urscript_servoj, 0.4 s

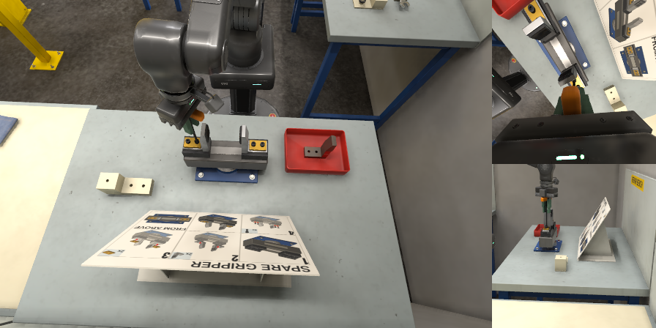R joints 7 26 83 0 70 -71, 520 -119 223, 0 0 -100, 90 -43 0, 17. Torso joints 486. Camera 830 10 719, -39 1 -92, -1 100 2
servoj([0.1141, 0.4608, 1.4515, -0.0044, 1.2259, -1.2367])
rq_move(216)
set_torso([0.486])

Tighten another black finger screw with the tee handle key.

servoj([0.1165, 0.4633, 1.4521, -0.0011, 1.2239, -0.2811])
rq_move(254)
